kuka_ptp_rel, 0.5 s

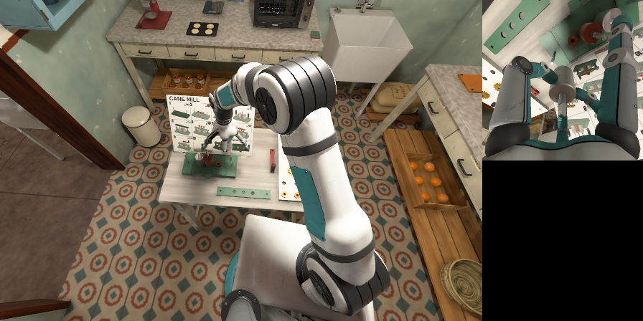R joints -40 42 94 0 44 30, 501 369 181, 0 -1 -100, 98 18 0, 36, tips 0 -25 132, 100 -32 140, 15 22 132, -16 22 133, -89 -29 145. Torso joints 869. Base. Camera 8 204 926, 49 10 -87, 20 -98 0

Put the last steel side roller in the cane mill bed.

PTP_REL {A1 -3.56, A2 9.90, A3 -3.16, A4 -0.20, A5 -6.98, A6 2.57}
GRIP(22.0)
